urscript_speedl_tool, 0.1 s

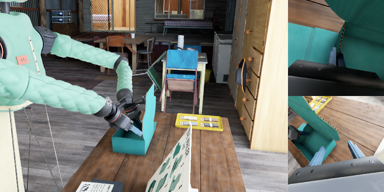R -37 486 1054, 59 67 45, 59 3 -81, 74. L -3 626 1356, 46 88 -9, -18 0 -98, 3. Base. Camera 646, 0 30 95, 100 -1 0

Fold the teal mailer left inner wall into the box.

speedl(in_tool([0.133, 0.031, 0.159, 0.04, 0.06, -0.07]), a=5) # right
rq_move(93) # right
speedl(in_tool([0.000, 0.000, 0.000, 0.00, 0.00, 0.00]), a=5) # left
rq_move(254) # left
set_base([0.000, 0.000, 0.00])
